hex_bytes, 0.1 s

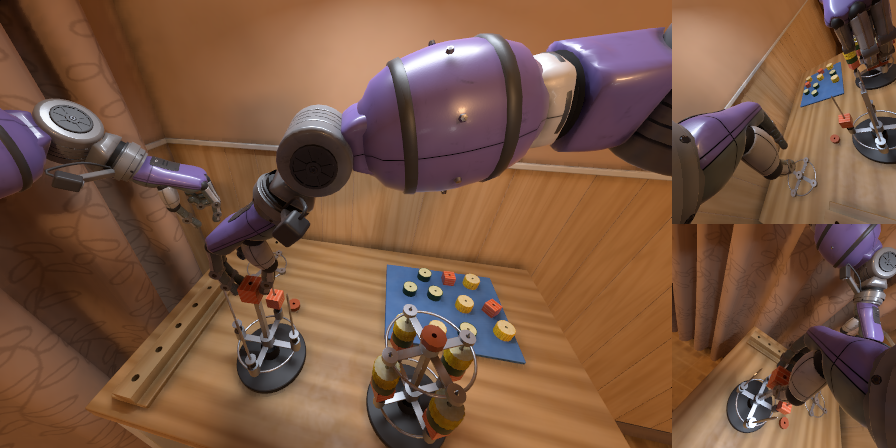R -122 271 238, 0 100 0, -98 0 19, 23, tips 14 27 124, 23 66 125, 6 66 125, -10 43 56. L -261 272 409, 10 99 13, -92 14 -36, 10, tips 15 -29 124, 15 -65 125, 7 -43 74, -10 -40 66. Base. Camera 533, 0 57 82, 100 0 0

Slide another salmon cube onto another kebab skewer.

84984282E800800800E8A800800800800800800800800800800800800800800800800800800E64800800800800800800800800800800800800800800800
